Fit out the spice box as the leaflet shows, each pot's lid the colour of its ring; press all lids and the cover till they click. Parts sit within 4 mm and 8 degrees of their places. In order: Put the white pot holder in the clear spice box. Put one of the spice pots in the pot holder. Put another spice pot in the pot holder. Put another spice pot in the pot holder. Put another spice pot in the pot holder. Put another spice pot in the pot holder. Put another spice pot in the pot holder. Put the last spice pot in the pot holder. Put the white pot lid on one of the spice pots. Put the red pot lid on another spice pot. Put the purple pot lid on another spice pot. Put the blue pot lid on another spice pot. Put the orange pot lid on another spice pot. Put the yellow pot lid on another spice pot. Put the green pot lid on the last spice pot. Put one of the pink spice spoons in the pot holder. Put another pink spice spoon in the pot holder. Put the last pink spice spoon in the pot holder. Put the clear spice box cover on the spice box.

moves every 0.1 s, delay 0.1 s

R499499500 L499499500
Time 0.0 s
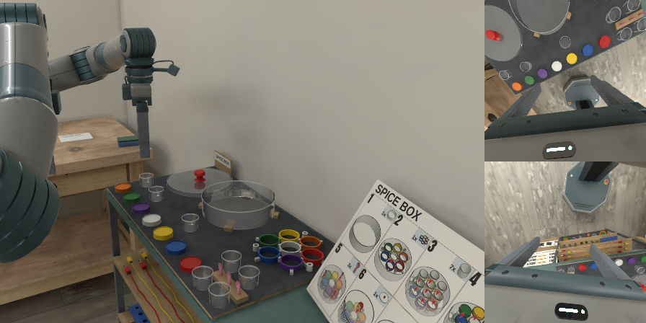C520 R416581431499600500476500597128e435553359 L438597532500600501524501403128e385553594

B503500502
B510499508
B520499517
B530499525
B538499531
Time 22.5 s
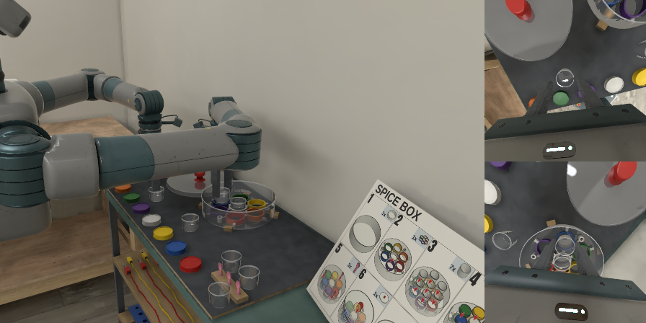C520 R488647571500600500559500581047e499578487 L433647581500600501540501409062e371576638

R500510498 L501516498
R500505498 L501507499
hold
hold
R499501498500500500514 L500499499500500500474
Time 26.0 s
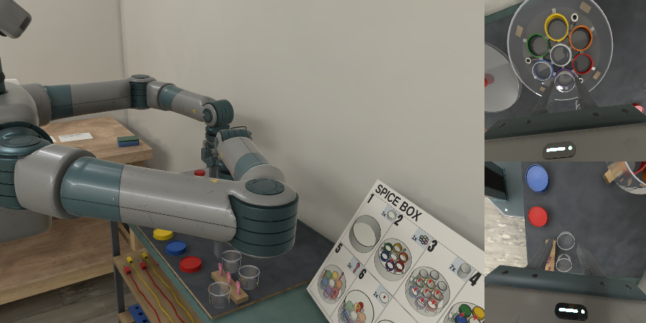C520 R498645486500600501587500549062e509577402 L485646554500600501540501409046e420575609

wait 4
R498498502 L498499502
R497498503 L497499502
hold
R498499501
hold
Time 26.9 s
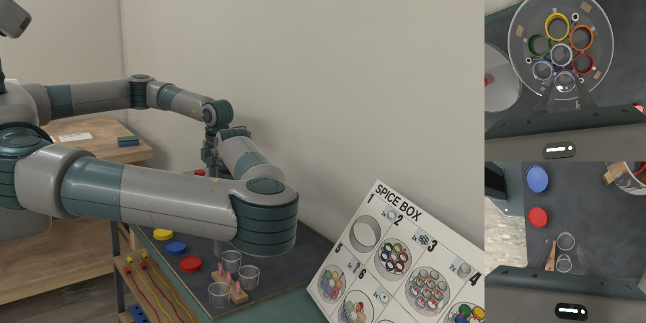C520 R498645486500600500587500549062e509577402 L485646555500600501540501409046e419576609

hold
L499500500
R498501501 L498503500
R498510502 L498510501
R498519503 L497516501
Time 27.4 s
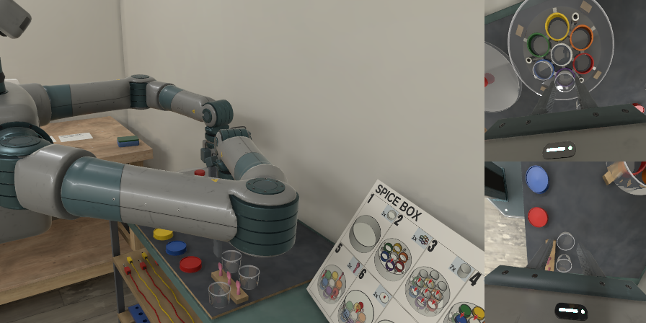C520 R498645486500600500587500549062e509577402 L485646555500600501540501409046e419576609

R499519503 L497515501
R499513502 L497510500
L498504500
hold
hold
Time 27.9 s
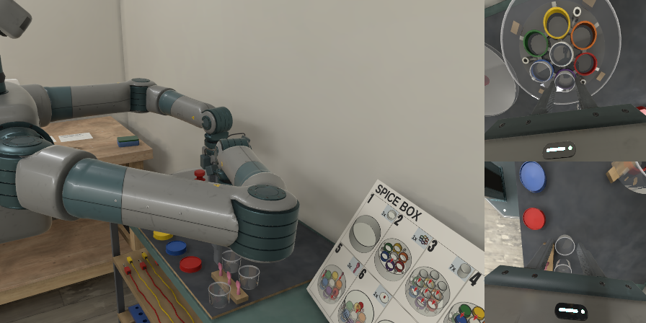C520 R498651487500600500587500549062e509580403 L484651555500600501540501409046e419579609

R498499500500500500474 L499500500500500500514
L499500500500500500508
hold
hold
R499498501 L498497500
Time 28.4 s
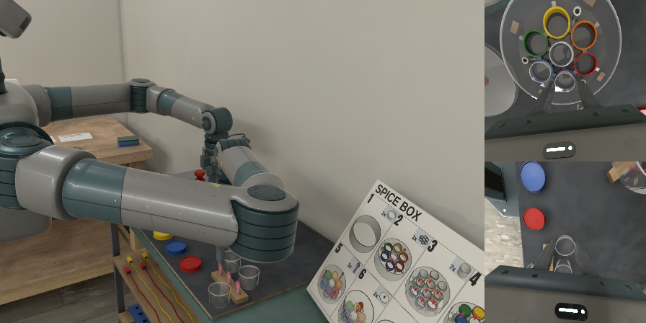C520 R497651487500600500587500549046e509580403 L484651555500600501540501409054e419579609

R499493503 L498489500
R500484508500499500500 L499479500
R503472522500496500500e505484523 L499468501
R507461538500493500500 L496463503e499481503
R510455551500491500500 L484469504
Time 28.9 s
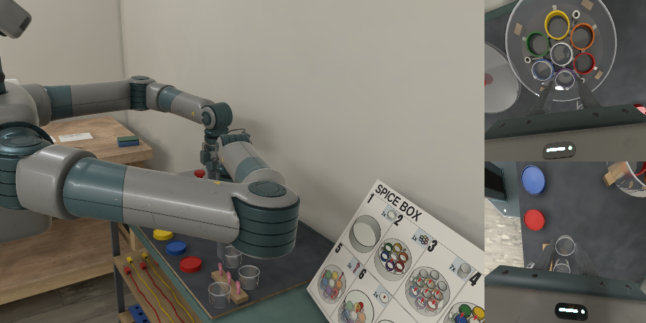C520 R498647489500600501587500550046e510578405 L484646555500600501540501409054e419576610

R510456559500489499500 L469482505500500500508
R510463565500488499500 L456492501
R510472568500487499500 L450497493
R509483570500487499500 L451499480
R510490572501486499500e494493570 L456499469
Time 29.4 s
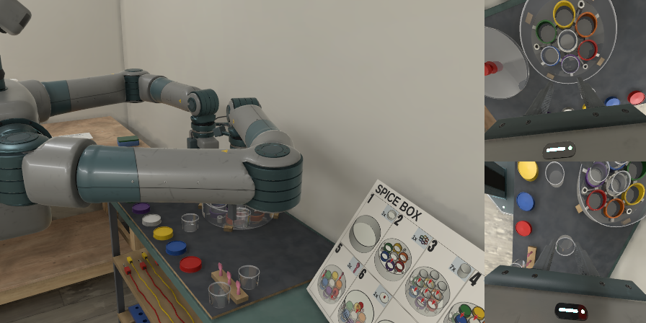C520 R503632512499600500578501562046e513570428 L473639556500600502540501409062e413572616

R511496573501486499500 L466500464
R513501572501486499500 L475500466
R513509569501487499500 L485500477
R512518562501488499500
R508529545501491499500
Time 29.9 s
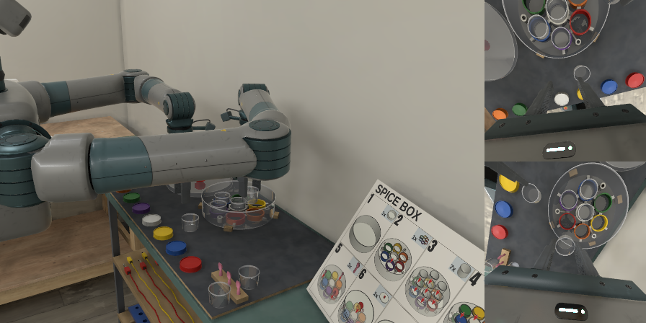C520 R509630541499600499565501576046e511568457 L460639545500600502540501409062e413572615

R505536528
R503534512 L499499498
R503527503
R502517499
R502509498
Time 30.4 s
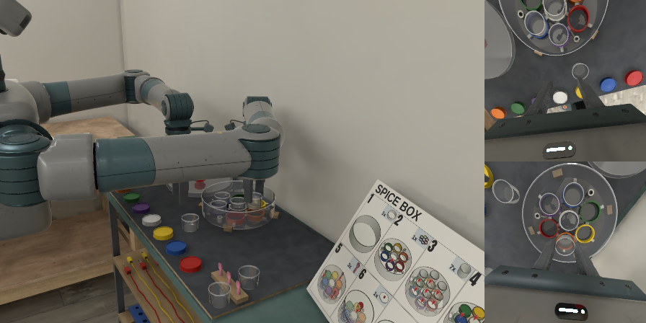C520 R512642553499600500559501581046e508575468 L459639544500600501540501409062e414572615

hold
R500501499
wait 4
R499499499 L500499499
R499499498
hold
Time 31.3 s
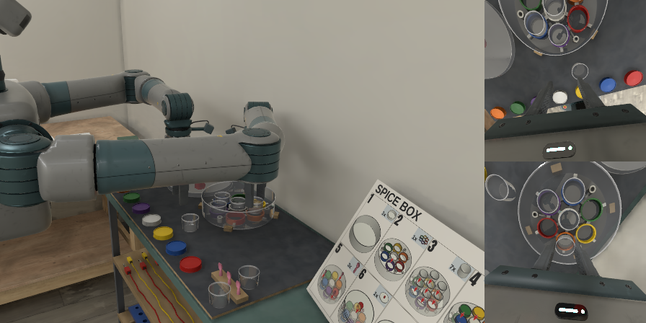C520 R513645553500600500559500581046e508577468 L459639544500600501540501409062e414572615

hold
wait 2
R500500499
R501503499
R501509499
R501514499
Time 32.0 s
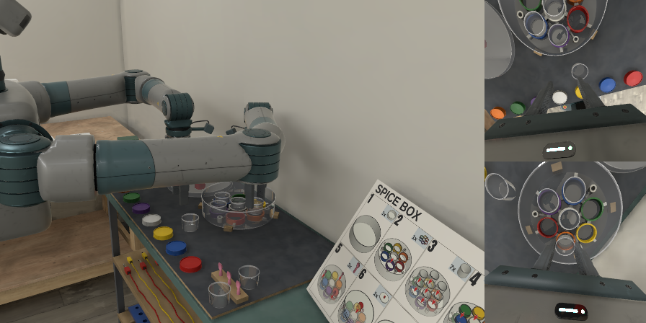C520 R514646552500600500559500581046e508577467 L459639544500600501540501409062e414572615

R500513499
R499509500501500500514
R499504500501500500508
hold
hold
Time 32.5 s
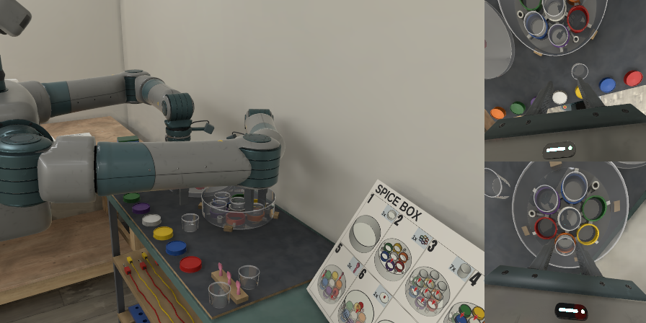C520 R514650552499600501559500581054e508579467 L459639544500600501540501409062e414572615

R499497499
R499488499
R498476499
R498468497500502500500
R497467493500505500500
R495476477500511500500 L500500497e501499500
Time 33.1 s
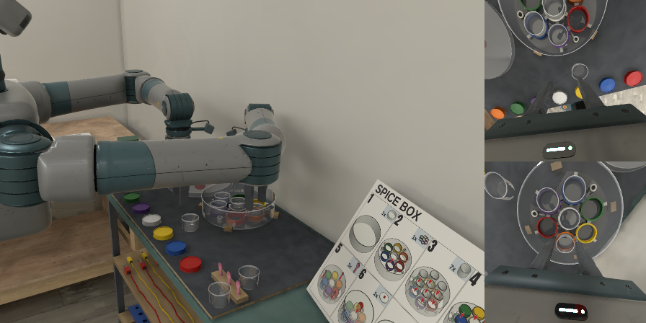C520 R514645552500600501559500581054e508577467 L459639544500600501540501409062e414572615

R492487460500516500500 L502501495e504499496
R489494445500520500500 L504502494
R486497436499522500500 L505503492
R486497431499522500500 L508505490
R486496430499523500500e510499436 L510507488
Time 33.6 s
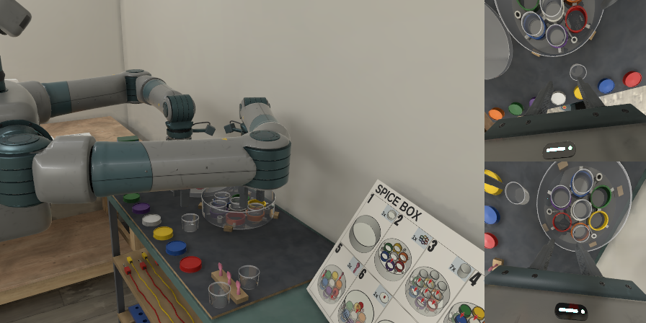C520 R510639537500600501575499567054e512574452 L460640542500600501540501409062e415572613

R487498430500523501500e506499435 L512509486
R487500430500523501507e503499435 L513509485
R486502429499523501500 L512509485
R484503428499523501500 L510508487
R484501426499522501500 L506506491
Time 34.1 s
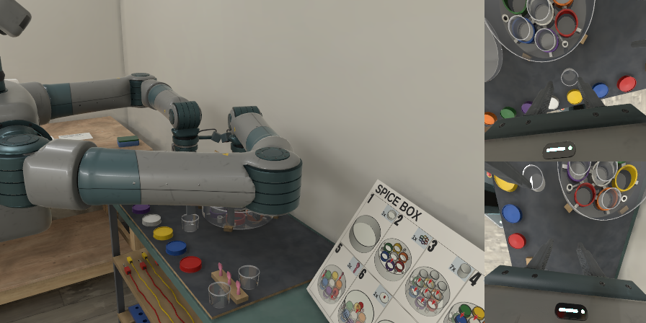C520 R504638510501600502592499540061e513573425 L465643537499600501540501409062e420574608

R484498426499522501500 L503504496
R485496426499523501500
R485497427499523501500
R486498429499523501500
R487500431499523501500
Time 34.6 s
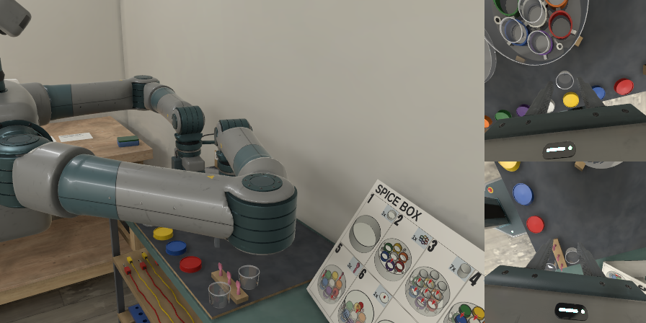C520 R497638481501600501600499509061e507574396 L467645534500600501540501409062e422576606

R487503435499523501500
R487506441499522500500
R490513456499518500500
R493517473499513500500
R496515487
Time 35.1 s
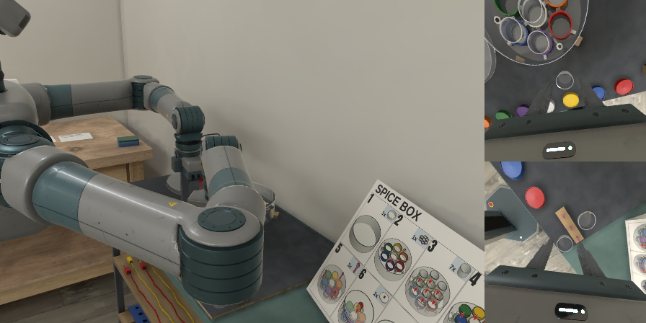C520 R492640456501600501598500479061e494575371 L467645534500600501540501409062e422576606

R499510495
R499504498500501500500
L498499500
hold
hold
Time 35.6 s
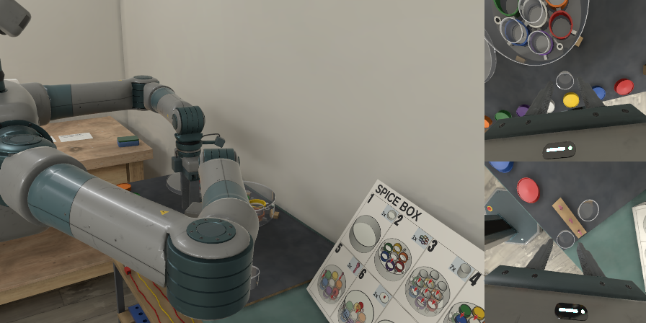C520 R491645452500600500596500473061e491576368 L467645534500600501540501409062e422576606

hold
hold
hold
R499499501
R499499502e502497502 L498499501
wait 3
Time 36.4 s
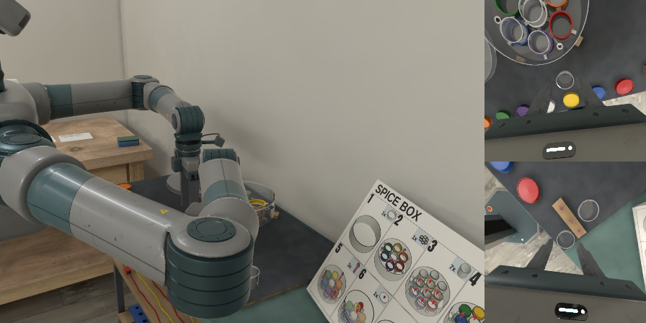C520 R491645452500600501596500473061e491576368 L467645534500600501540501409062e422575606

hold
L502503502
L504507503
L504514503
L502519502
L501517502
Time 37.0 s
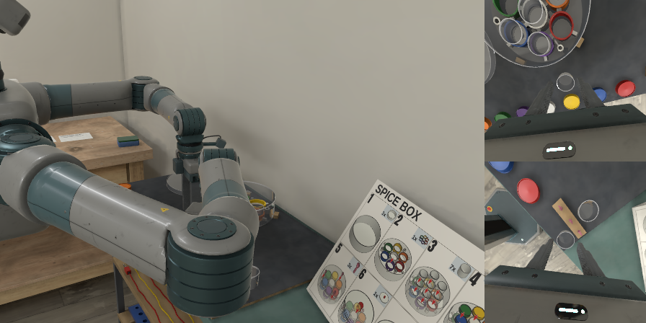C520 R491645453500600501596500473061e492575368 L468647535499600501540501409062e422577606

L500512501
L499505501
hold
hold
L499499500500500500474
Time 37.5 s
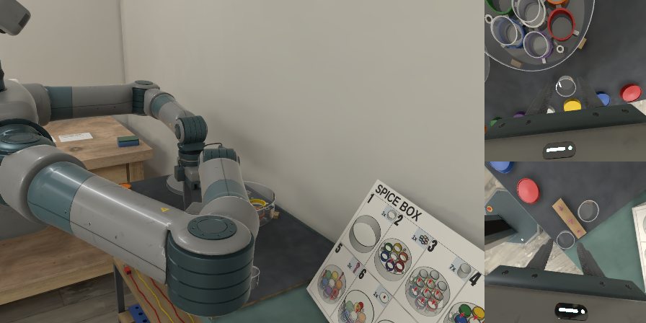C520 R491645453500600501596500473061e492575368 L469652535500600501540501409062e422580606

hold
hold
hold
L498497500
L498489500
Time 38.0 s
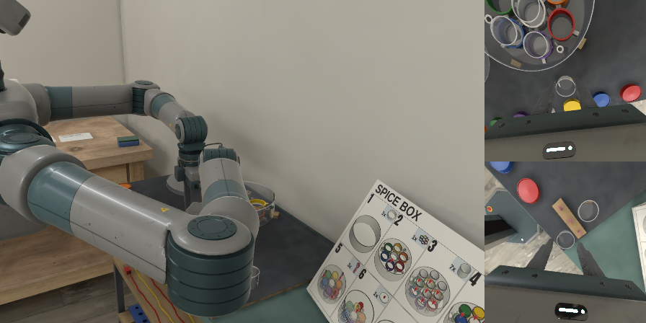C520 R491645453500600501596500473061e492575368 L469652535499600501540502409046e422580606

L499477499
L500462500
L503452502
L513452511
L525459522
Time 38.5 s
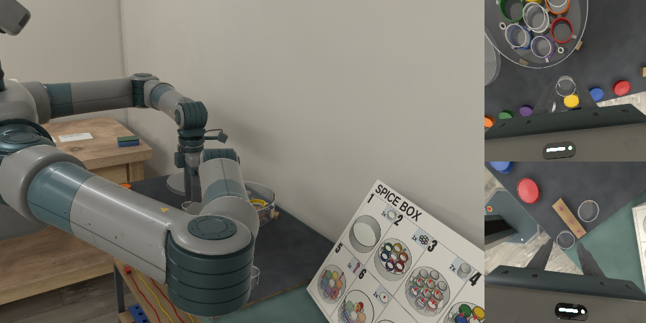C520 R491645453500600501596500473061e492575368 L469640535500600501540501409046e422574606

L537473532
L545485539
L551493542
L554495543
L555496543
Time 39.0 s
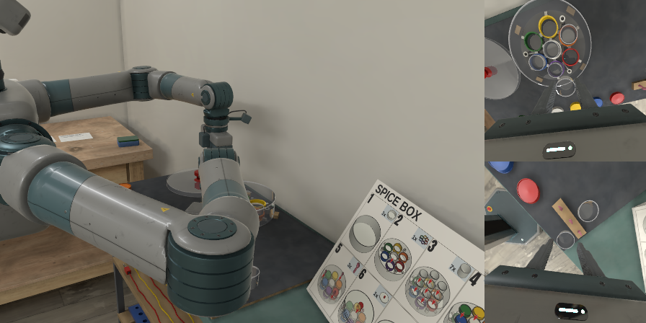C520 R491645453500600501596500473061e492575368 L486631548498600501540501408046e423568605

L555498542
L555501542
L552507540
L544522535
L533536527
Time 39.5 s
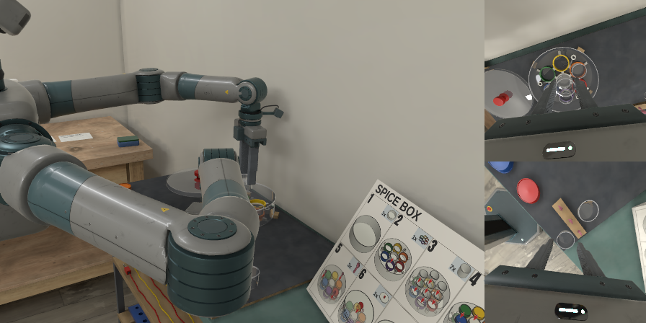C520 R491645453500600501596500473061e492575368 L509632563498600500540501409046e430568596

L519540517
L508535509501500498500
L501523504
L499512502
hold
